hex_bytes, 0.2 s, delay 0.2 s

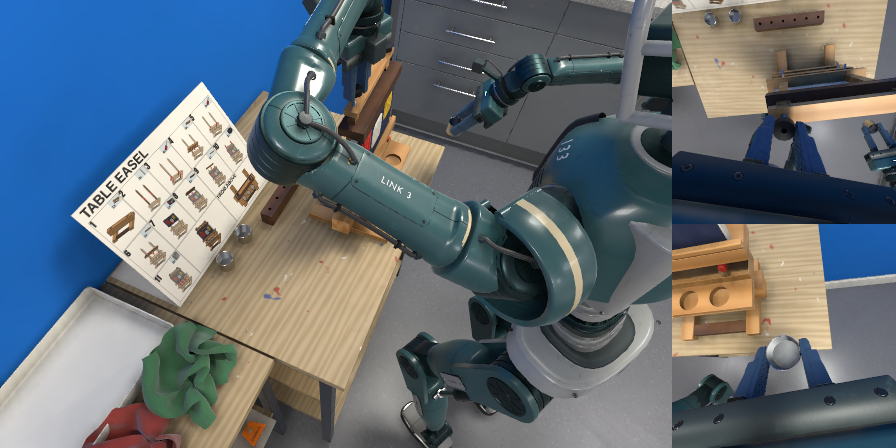R 309 750 827, -55 82 15, 26 0 97, 37. L 42 504 642, 0 100 0, 67 0 74, 24. Base. Camera 921, 1 82 57, 100 -1 0

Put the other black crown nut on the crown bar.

800800800800800800B888007FE826800800800FF6800800800
